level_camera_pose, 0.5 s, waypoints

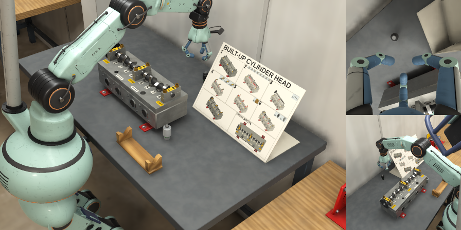R 123 1008 1663, 4 100 3, -40 4 -92, 42, tips 0 -29 133, 25 14 133, -25 15 133. Base. Camera 1988, 1 62 78, 100 -1 0
R531752666504600503460504408042t500500500i500500500m500500500 B500500500

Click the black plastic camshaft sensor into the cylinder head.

R540774676505600504463505407042
